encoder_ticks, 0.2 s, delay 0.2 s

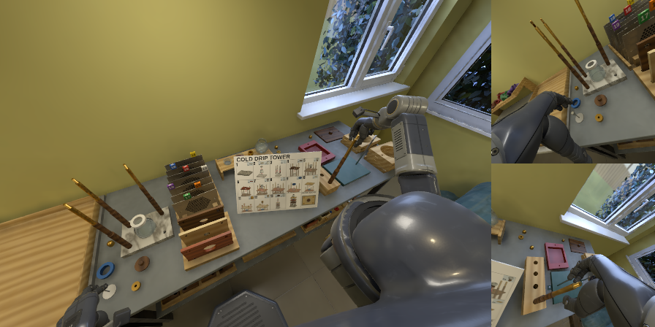R joints 87 69 -49 66 51 -78 0, 401 -696 351, 0 0 -100, 80 -61 0, 29, tips 15 25 124, 24 69 125, 6 69 125, -10 41 66, -21 39 60. L joints 69 -40 -16 133 21 -62 -48, 298 295 176, 12 4 -99, -95 -28 -13, 96, tips 15 12 123, 21 -106 124, 4 -106 125, -13 -107 122, -28 -104 102. Torso joints 681. Base. Head -26 46. Camera 105 -38 784, 63 -30 -72, -44 -90 0
3037,2834,1495,2800,2626,1161,2042,29,15,25,124,24,69,125,6,69,125,-10,41,66,-21,39,60,2838,1598,1864,3562,2291,1342,1503,96,15,12,123,21,-106,124,4,-106,125,-13,-107,122,-28,-104,102,681,0,0,2048,1755,2568

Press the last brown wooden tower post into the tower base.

3042,2773,1482,2800,2596,1212,2026,29,15,24,124,24,69,125,6,69,125,-10,41,65,-21,39,59,2838,1597,1865,3561,2292,1342,1502,96,15,12,123,21,-106,124,4,-106,125,-13,-107,122,-28,-104,102,681,0,0,2048,1755,2568
